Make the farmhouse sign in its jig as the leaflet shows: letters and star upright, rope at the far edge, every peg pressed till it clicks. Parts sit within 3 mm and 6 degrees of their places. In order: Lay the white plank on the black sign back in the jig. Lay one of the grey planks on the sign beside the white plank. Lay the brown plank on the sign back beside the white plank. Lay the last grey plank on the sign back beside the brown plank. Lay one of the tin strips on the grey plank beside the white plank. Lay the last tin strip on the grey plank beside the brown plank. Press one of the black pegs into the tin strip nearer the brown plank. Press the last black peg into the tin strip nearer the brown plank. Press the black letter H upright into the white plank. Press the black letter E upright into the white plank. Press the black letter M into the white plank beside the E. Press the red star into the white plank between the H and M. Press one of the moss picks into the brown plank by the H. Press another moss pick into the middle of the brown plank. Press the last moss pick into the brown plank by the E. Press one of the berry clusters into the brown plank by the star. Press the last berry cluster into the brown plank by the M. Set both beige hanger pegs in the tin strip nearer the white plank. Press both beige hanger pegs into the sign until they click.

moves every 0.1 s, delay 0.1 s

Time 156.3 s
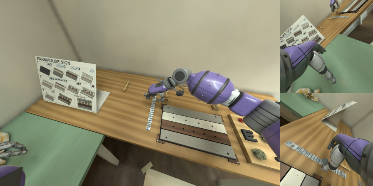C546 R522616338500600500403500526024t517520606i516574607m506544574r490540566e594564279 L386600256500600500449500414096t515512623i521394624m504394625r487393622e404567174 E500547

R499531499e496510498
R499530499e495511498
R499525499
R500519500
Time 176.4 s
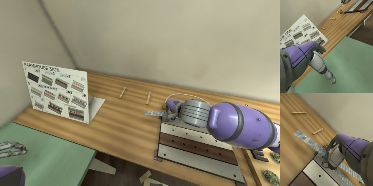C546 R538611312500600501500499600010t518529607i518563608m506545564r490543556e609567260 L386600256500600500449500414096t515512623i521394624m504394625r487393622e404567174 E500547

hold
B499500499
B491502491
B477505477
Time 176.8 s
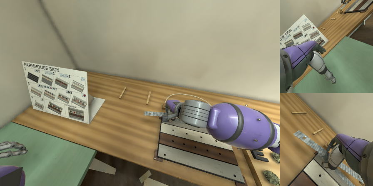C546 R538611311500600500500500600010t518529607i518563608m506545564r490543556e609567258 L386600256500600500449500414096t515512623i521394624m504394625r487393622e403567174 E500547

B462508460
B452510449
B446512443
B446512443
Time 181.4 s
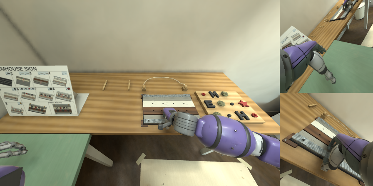C546 R538629312500600500501500600021t517522607i517572607m506544570r490540564e606574256 L386600256500600500449500414096t515512623i521394624m504394625r487393622e404567174 E500547

Rr500500502
R500497500m500500502
R500493500e502495504
R500488500
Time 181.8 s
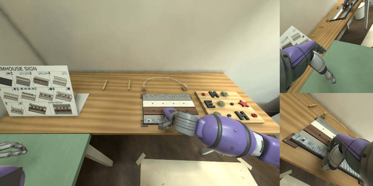C546 R538627312500600500501500600021t517522607i517572607m506544574r490540566e607573256 L386600256500600500449500414096t515512623i521394624m504394625r487393622e404567174 E500547

R500484500
R500479500
R500475500
R500473500
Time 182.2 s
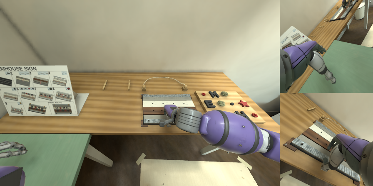C546 R538619312500600500501500600021t517522607i517572607m506544574r490540566e608570258 L386599256500600500449500414096t515512623i521394624m504394625r487393622e404567174 E500547

R500474500
R500480500
R500490500
hold
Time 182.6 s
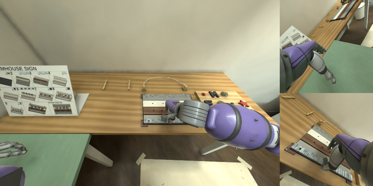C546 R538611312500600500501500600021t517522607i517572607m506544574r490540566e608567260 L386599256500600500449500414096t515512623i521394624m504394625r487393622e404567174 E500547

hold
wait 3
Re497510494
Re492522488
Re488529484
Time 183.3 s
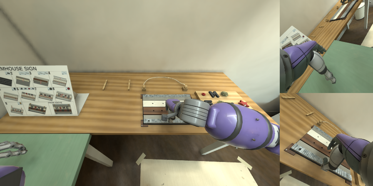C546 R538611312500600500501500600021t517522607i517572607m506544574r490540566e607572257 L386599256500600500449500414096t515512623i521394624m504394625r487393622e404567174 E500547

Re484532483
R500500501e481532482
Re478533481
Re475532481
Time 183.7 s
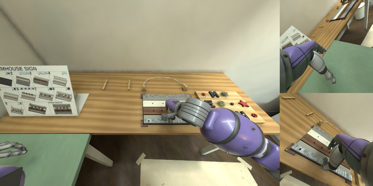C546 R538611312500600500501500600021t517522607i517572607m506544574r490540566e599585250 L386600256500600500449500414096t515512623i521394624m504394625r487393622e404567174 E500547

Re471532481
Re466531480
Re463529481
Re468522485
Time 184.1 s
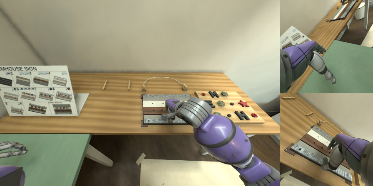C546 R538611312500600500501500600021t517522607i517572607m506544574r490540566e585598242 L386600256500600500449500414096t515512623i521394624m504394625r487393622e404567174 E500547

hold
R500500500
hold
hold
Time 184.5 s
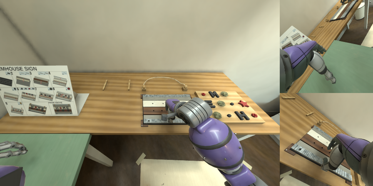C546 R538611312500600500501500600021t517522607i517572607m506544574r490540566e581601240 L386600256500600500449500414096t515512623i521394624m504394625r487393622e404567174 E500547

R502501499500495500500t500501500i500499500
R505502498500489500500t500502500
R508504498500485500500t500505499i500496499m500500499r500500499
R509504498500483500500t500501500i500499500m500500501r500500501
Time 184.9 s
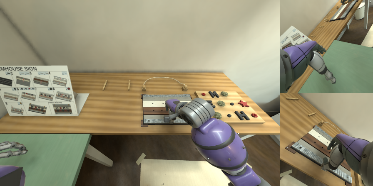C546 R539612312500600500491500600020t517523607i517571607m506544574r490540566e587599238 L386600256500600500449500414096t515512623i521394624m504394625r487393622e404567174 E500547

R509504498500482501500t500503499i500496499m500500499r500500499
R509505497500481501500t500499500i500500501m500500501r500500501
R510505497500481500500t500501500i500498500m500499500r500501500
R510505497500480500500t500499501i500501501m500500501r500500501
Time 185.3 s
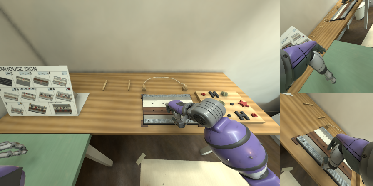C546 R543614311500600500464500593016t517525606i517568607m506544574r490540566e597593234 L386600256500600500449500414096t515512623i521394624m504394625r487393622e404567174 E500547

R509504498500481500500t500499500
R510504498500481500500
R509505497499481501500e514487498
R509505497499482501500
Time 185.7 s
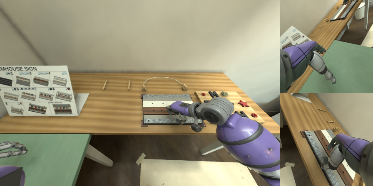C546 R547615310501600500439500579017t517525606i517569608m506544575r490540566e604586233 L386600256500600500449500414096t515512623i521394624m504394625r487393622e404567174 E500547

R508504498500485500500
R507502499500488500500
R503501499500493500500
R501501500500497500500
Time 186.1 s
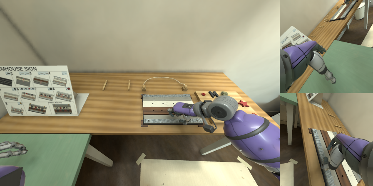C546 R550617309500600500424500565017t517524606i517569608m506544575r490540566e608582233 L386600256500600500449500414096t515512623i521394624m504394625r487393622e404567174 E500547

hold
hold
hold
B501498500
B501495500
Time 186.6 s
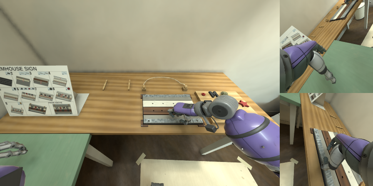C546 R550617309500600500423500564017t517524606i517569608m506544575r490540566e608582234 L386600256500600500449500414096t515512623i521394624m504394625r487393622e404567174 E500547

B501490500
R501500500 B502486500
B503482500
B503479500
